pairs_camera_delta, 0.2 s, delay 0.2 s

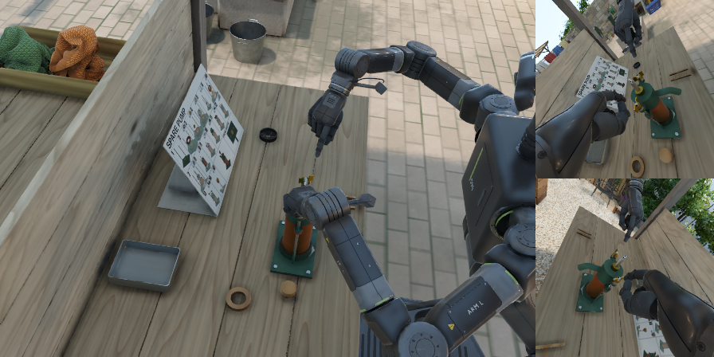R 157 -102 1442, -12 76 64, -55 49 -68, 0, tips 33 78 94, 29 110 121, 5 40 64, -10 38 58, -22 38 55. L 87 99 1239, -9 63 78, 26 76 -59, 0, tips 33 -78 94, 29 -109 121, 5 -40 64, -10 -38 59, -22 -37 54. Base. Camera 2000, 6 -70 -71

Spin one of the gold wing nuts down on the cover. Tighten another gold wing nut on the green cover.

R: position x=+0 y=+0 z=+0 thumb thumb_x=+0 thumb_y=+0 thumb_z=+1 index index_x=+0 index_y=+0 index_z=+0 middle middle_x=+0 middle_y=+0 middle_z=+1 ring ring_x=+0 ring_y=+0 ring_z=+0 little little_x=+0 little_y=+0 little_z=+0 | L: position x=-7 y=+1 z=+13 thumb thumb_x=+0 thumb_y=+0 thumb_z=+0 index index_x=+0 index_y=+0 index_z=+0 middle middle_x=+0 middle_y=+0 middle_z=+0 ring ring_x=+0 ring_y=+0 ring_z=+1 little little_x=+0 little_y=+0 little_z=+0 | base forward=+0 left=+0 turn_left=+0.0
